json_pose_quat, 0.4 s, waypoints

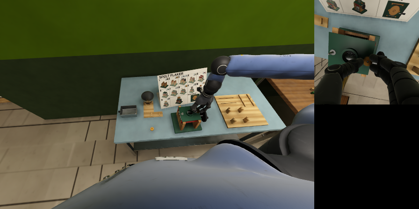R 470 -386 178, 0 0 -100, 7 -100 0, 15, tips 0 -19 177, 15 16 178, -15 19 178. Base. Camera 124 -23 886, 53 -11 -84, -20 -98 0
{"arm": {"position": [0.470, -0.386, 0.178], "rotation": [0.001, 0.999, 0.034, 0.001], "gripper": 0.015, "thumb": [0.000, -0.019, 0.177], "index": [0.015, 0.016, 0.178], "middle": [-0.015, 0.019, 0.178]}, "base": [0.000, 0.000, 0.000]}

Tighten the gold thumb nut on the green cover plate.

{"arm": {"position": [0.470, -0.387, 0.177], "rotation": [0.000, 0.974, -0.229, 0.000], "gripper": 0.014, "thumb": [0.000, -0.019, 0.176], "index": [0.015, 0.018, 0.178], "middle": [-0.015, 0.017, 0.177]}}
